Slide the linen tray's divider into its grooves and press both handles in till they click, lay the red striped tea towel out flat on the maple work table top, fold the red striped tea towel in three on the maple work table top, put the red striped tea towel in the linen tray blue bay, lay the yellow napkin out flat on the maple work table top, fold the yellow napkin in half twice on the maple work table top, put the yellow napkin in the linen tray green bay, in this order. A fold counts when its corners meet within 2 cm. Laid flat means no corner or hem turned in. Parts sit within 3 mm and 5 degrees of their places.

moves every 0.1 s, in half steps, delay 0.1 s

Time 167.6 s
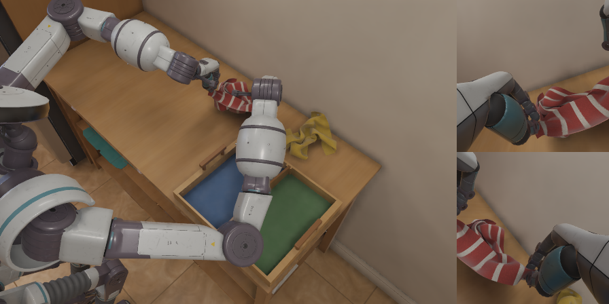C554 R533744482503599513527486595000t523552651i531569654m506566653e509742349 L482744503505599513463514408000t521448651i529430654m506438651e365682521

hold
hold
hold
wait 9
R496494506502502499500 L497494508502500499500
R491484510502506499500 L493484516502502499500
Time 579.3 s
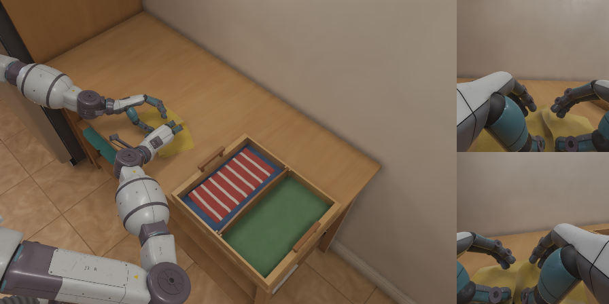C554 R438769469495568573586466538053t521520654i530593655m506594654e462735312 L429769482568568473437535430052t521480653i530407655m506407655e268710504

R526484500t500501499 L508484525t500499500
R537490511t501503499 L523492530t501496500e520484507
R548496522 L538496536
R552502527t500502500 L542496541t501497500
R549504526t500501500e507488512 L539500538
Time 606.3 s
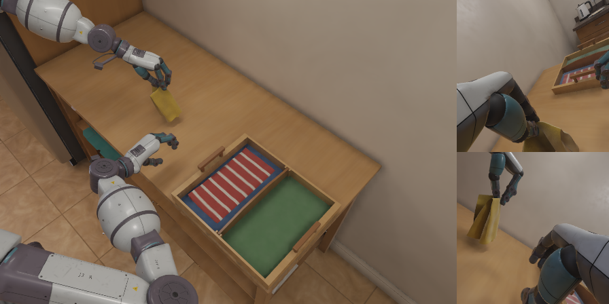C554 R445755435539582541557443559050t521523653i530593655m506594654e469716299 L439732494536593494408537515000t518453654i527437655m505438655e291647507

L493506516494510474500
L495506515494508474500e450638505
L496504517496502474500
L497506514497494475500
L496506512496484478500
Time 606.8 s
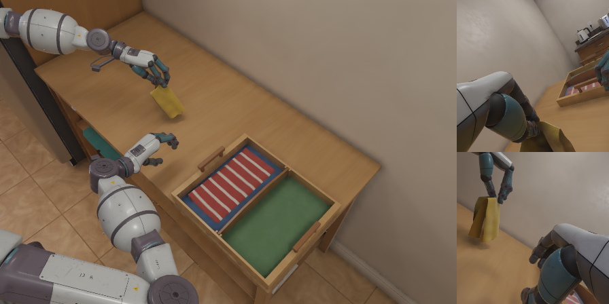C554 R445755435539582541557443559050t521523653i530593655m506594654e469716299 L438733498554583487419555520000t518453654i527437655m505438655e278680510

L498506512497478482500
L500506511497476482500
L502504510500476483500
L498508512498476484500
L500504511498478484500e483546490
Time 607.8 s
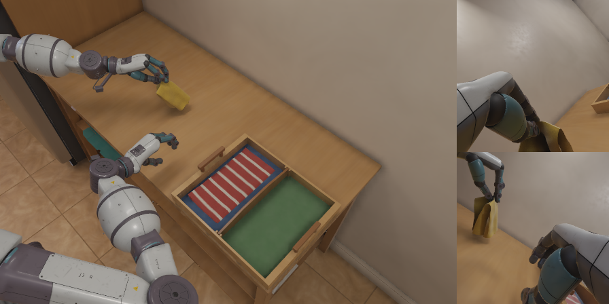C554 R445755435539582541557443559050t521523653i530593655m506594654e469716299 L438735504574567506433574494000t518454654i526437655m505438655e268699507

hold
hold
hold
hold
hold
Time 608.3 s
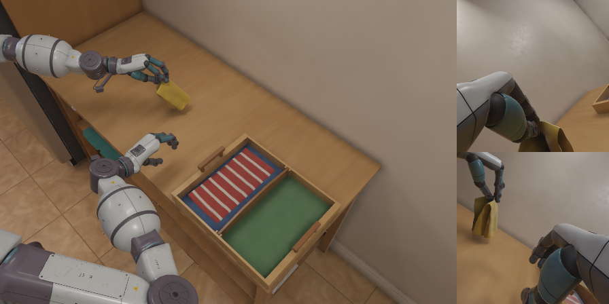C554 R445755435539582541557443559050t521523653i530593655m506594654e469716299 L438735504574567506433574494000t518454654i526437655m505438655e269699507

hold
hold
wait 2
L500500500499496498500
L502500499500492500500
L503502501500484500500
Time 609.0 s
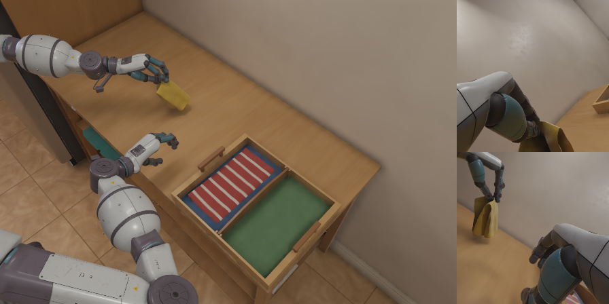C554 R445755435539582541557443559050t521523653i530593655m506594654e469716299 L438735504574567506434575494000t518454654i526437655m505438655e268700507

L504500505500478500500e519460510
L504504505499474503500
L505500507499472503500
L507502506499472503500
L506504509499470503500
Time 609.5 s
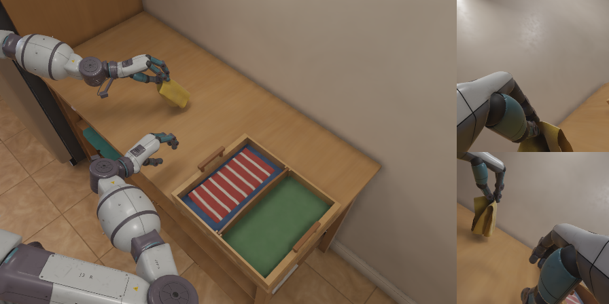C554 R445755435539582541557443559050t521523653i530593655m506594654e469716299 L439735505572567519435574481000t518454654i526437655m505438655e273692508

L505502507499470503500
L504502505500472504500
L505502507501472504500
L507502506501472502500e543500500
L507502506499470503500
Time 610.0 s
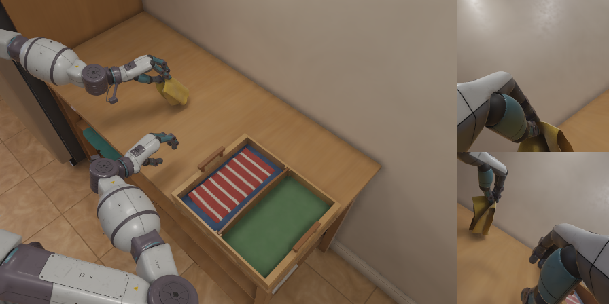C554 R444755435539582541557443559050t521523653i530593655m506594654e469716299 L440735508563569536441572464000t518454654i526437655m505438655e282692509

L507500506499470503500
L507502506499472503500
L505504507501474502500
L505502507501480502500
L503500503501486502500e527500498
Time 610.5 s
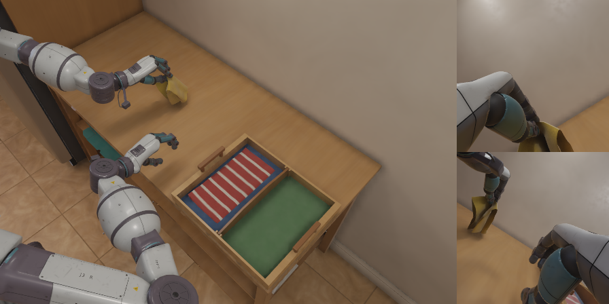C554 R445755435539582541557443559050t521523653i530593655m506594654e469716299 L441736510553570548449571452000t518454654i526437655m505438655e291693508

hold
L500500500500496500500
hold
L500500500
hold
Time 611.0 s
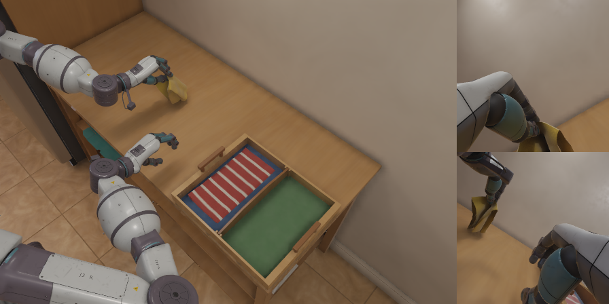C554 R445755435539582541557443559050t521523653i530593655m506594654e469716299 L441736511549570551452571448000t518454654i526437655m505438655e294693508

hold
hold
hold
R502496510501500504500t500497500i500502500m500502500
R505492524504500509500t500495500i500505500m500505500
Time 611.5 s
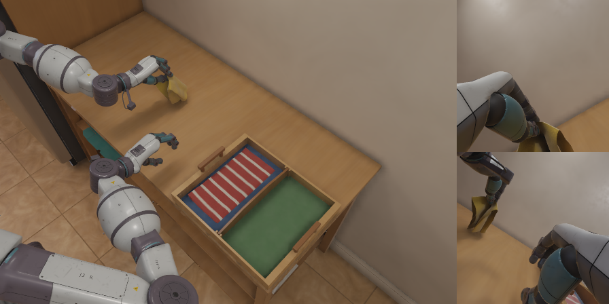C554 R445755435539582541557443559050t521523653i530593655m506594654e469716299 L441736511549570551452571448000t518454654i526437655m505438655e294693508

R510482546506500519500
R513474559506500526500e509486533
R515468569508500531500
R516468571509500533500
R516468571509500533500e507490538
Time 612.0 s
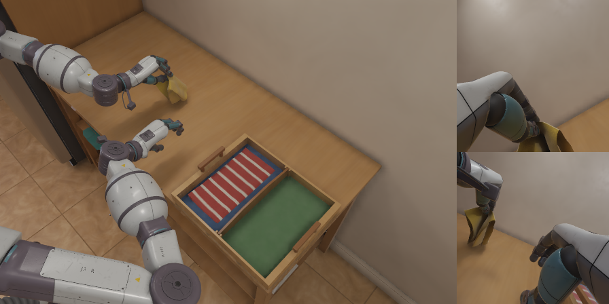C554 R447750449523586545568452556060t521518653i530598655m506598654e471714305 L441736511549570551452571448000t518454654i526437655m505438655e294693508

R518466572511500532500
R519468574511500532500
R518472572509498533500e503492540
R518472572509500533500
R518470572511500532500
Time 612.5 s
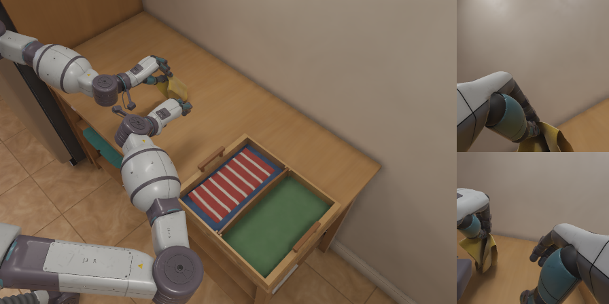C554 R451741469495585553580471553060t521518653i530598655m506599654e472712318 L441736511549570551452571449000t518454654i526437655m505438655e294693508

R516474573511500532500e501500545
R516476571510500530500
R510482567509500527500
R503488561506500521500
R492500551505500513500e491508542
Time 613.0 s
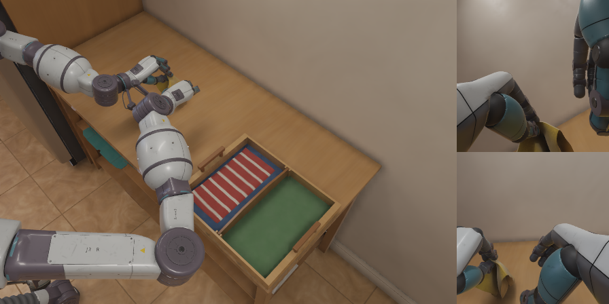C554 R452736487475577558585488552060t521518653i530598655m506599654e471713330 L441736511549570551452571448000t518454654i526437655m505438655e294694508

R484508541
R477514535
R478516530500502500500
R484512524
R490506517
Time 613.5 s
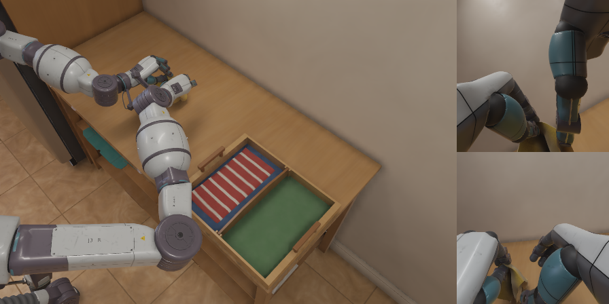C554 R448738496473576559585490551060t521518653i530598655m506599654e469716338 L441736511549570551452571448000t518454654i526437655m505438655e294693508

R495504509
hold
hold
hold
hold
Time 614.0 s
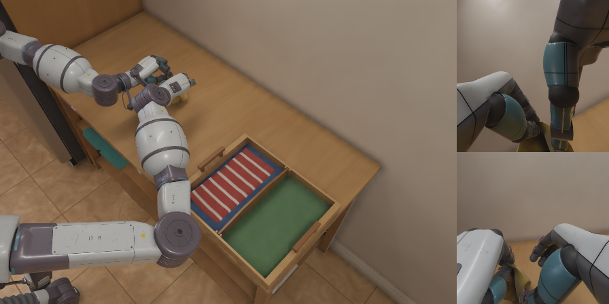C554 R447739497473576559585490551060t521518653i530598655m506599654e468716340 L441736511549570551452571449000t518454654i526437655m505438655e294693508

hold
hold
hold
hold
R499500503
R495502504
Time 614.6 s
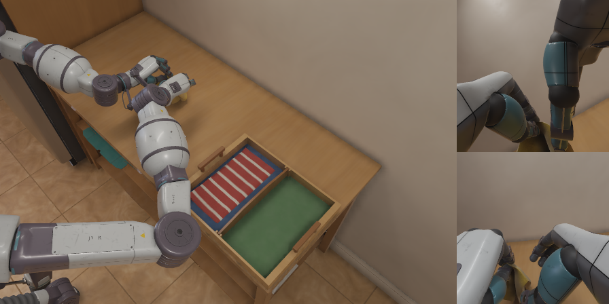C554 R447739497474576559585490551060t521518653i530598655m506599654e468716340 L441736511549570551452571448000t518454654i526437655m505438655e294693508

R493508509e499498509
R492512512
R491514516
R491514516
R493512514
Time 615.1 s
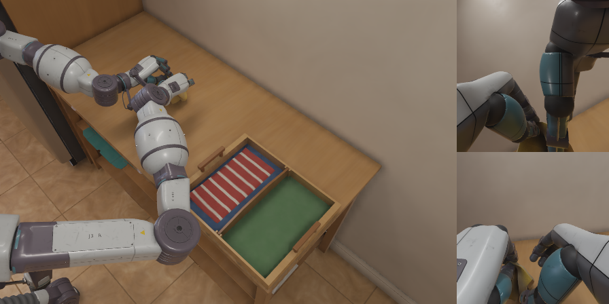C554 R446741499474576559585490551060t521518653i530598655m506599654e468717342 L441736511549570551452571448000t518454654i526437655m505438655e294693508

R494510511
R495508509
R496506506
hold
hold
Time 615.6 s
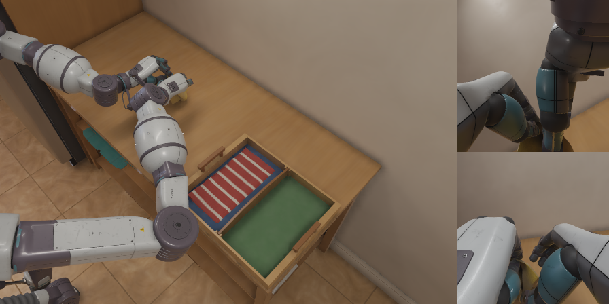C554 R444743502473576559585490551060t521518653i530598655m506599654e466719345 L441736511549570551452571448000t518454654i526437655m505438655e294693508

R500500500
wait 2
Rt500504500i500497500m500497500
Ri500498500m500499500
Rt501511499i500494499m500497499
Rt500501500i500498500m500498500
Rt500503500i500497500
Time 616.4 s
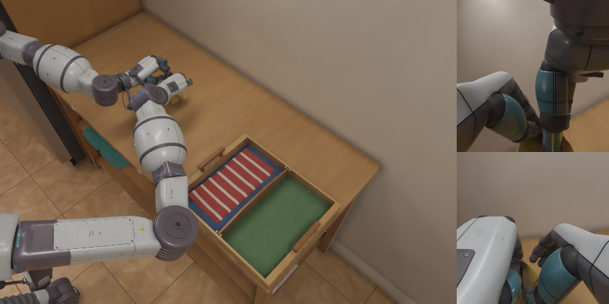C554 R444743502474576559585490551050t522525652i530594654m506596654e466719345 L441736511549570551452571448000t518454654i526437655m505438655e294693508

Rt500496501i500501501
Rt500501500i500497500m500498500
Rt500501500i500497500m500496500
Rt500502500
Rt500505500i500497500m500499500
Rt500500501i500499500
Rt500502500i500498500m500499500
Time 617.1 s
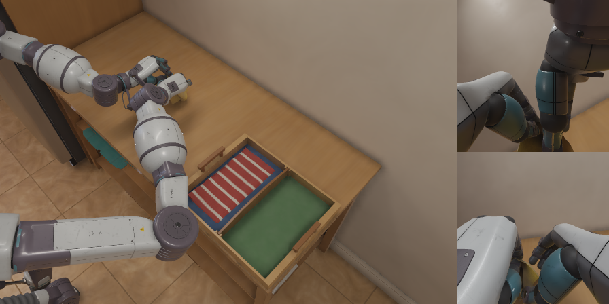C554 R444743502474576559585490551044t522527653i530590655m506592654e466719345 L441736511549570551452571448000t518454654i526437655m505438655e294693508

Rt500509499i500493499m500496500
Rt500503500i500497500m500498501
Rm500496500
Rt500503500i500498500m500499500
Rt501510498i500494499m500497499
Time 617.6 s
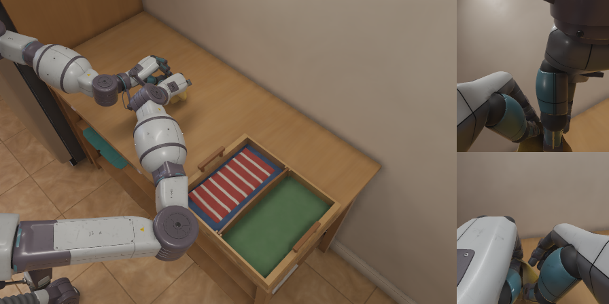C554 R444743502474576559585490551037t521530653i530586654m506588654e466719345 L441736511549570551452571448000t518454654i526437655m505438655e294693508

Rt500499500i500501500m500498500
Rt500499500i500499500m500497500
Rt499497501i500500501m500496501
Rt500503500i500497500m500496500
Ri500496500m500495500
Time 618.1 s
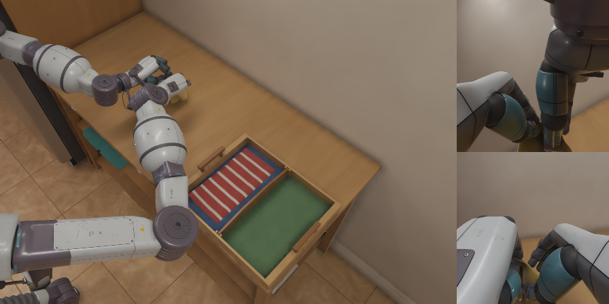C554 R444743502474576559585490551030t522533653i530583655m506584655e466719345 L441736511549570551452571448000t518454654i526437655m505438655e294693508

Rt500504500i500495500m500495500
Rm500495500
Rt500503500i500496500m500495500
Rt500503500i500495500m500495500
Rt500503500i500495500m500495500
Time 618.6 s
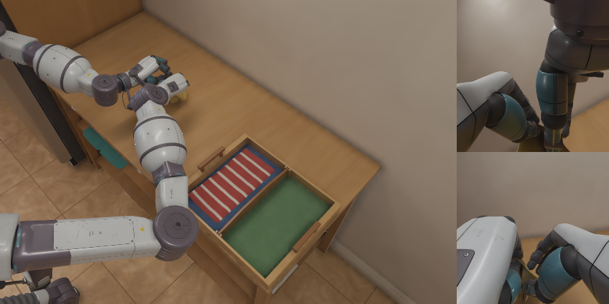C554 R444743502474576559585490551019t522538653i530577655m506577654e466719345 L441736511549570551452571448000t518454654i526437655m505438655e294693508

Rt499503500i500495500m500495500
Rt499503500i500495500m500495500
Rt500504500i500494500m500495500
Rt500504500i500494500m500495500
Rt500504500i500493499m500495500
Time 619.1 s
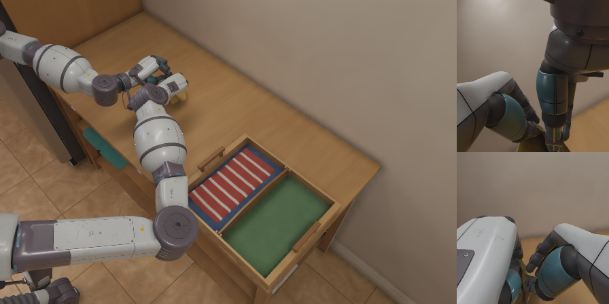C554 R444743502474576559585490551008t521542653i530571655m506569655e466719345 L441736511549570551452571448000t518454654i526437655m505438655e294693508

Rt500505500i500492499m500495500
Rt500506500i500496499m500495500
Rt500506500m500495500
hold
Rt501514495i499486495m500495497
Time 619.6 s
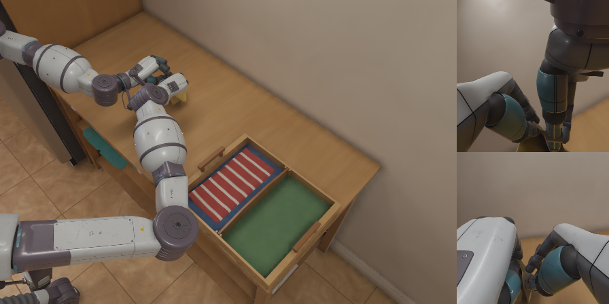C554 R444743502474576559585490551002t521544654i530570656m506563656e466719345 L441736511549571551452571449000t518454654i526437655m505438655e294693508

Rt503526490i499477492m500492495
Rt504534485i498472489m501488493
R498500501
Rm501489494
Rt502532486
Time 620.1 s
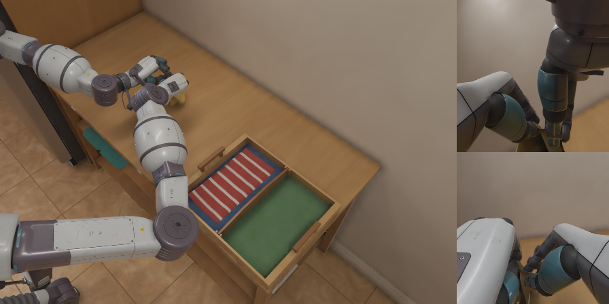C554 R445743502474576560586490551000t523547654i533567656m507563655e466719345 L441736511549571551452571448000t517454654i526437655m505438655e294693508

Ri495475489
hold
Rm501497499
R496502500500498500500t504528488
hold
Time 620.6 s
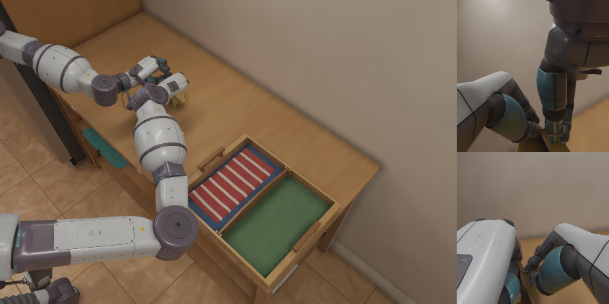C554 R445743502474576560586490551000t521551652i532568657m507554651e466719345 L441736511549571551452571448000t517454654i526437655m505438655e294693508

hold
Ri497472488
hold
hold
hold
